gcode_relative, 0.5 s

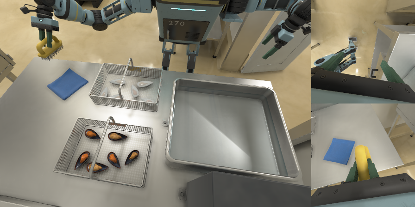R 417 -698 1023, 66 -7 -75, -8 -100 3, 26. L 265 419 996, -4 -22 -98, 98 -19 0, 110. Camera 987 -37 1514, -52 -9 -85, -15 99 -1

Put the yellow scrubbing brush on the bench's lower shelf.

T1 G91 G1 X-100.9 Y44.3 Z-16.7 A-0.5 B-10.4 C-13.4 S0.0
T2 G91 G1 X0.1 Y-0.4 Z0.2
